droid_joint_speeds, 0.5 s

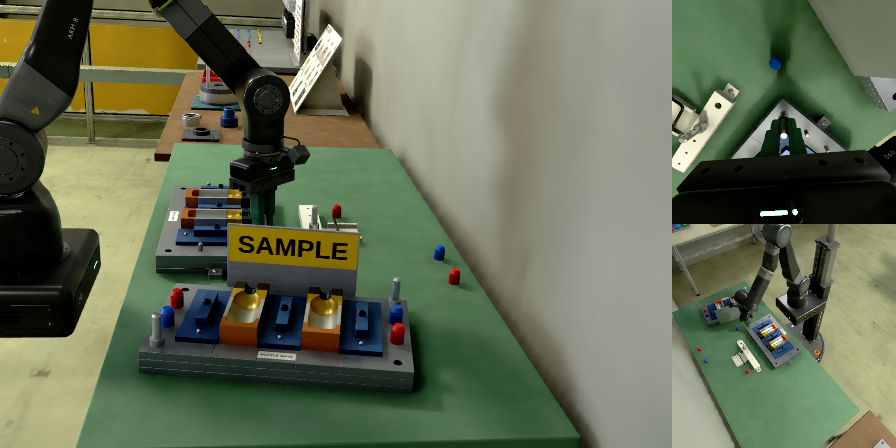R joints -11 31 105 -2 42 57, 464 6 942, 2 -2 -100, -71 -71 0, 11. Torso joints 487. Base. Camera 423 -1146 1412, 13 92 -37, 99 -12 6

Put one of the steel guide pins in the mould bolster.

[0.00, 0.08, 0.02, 0.00, -0.10, 0.01, 1.00, 0.000, 0.000, 0.000, 0.000]
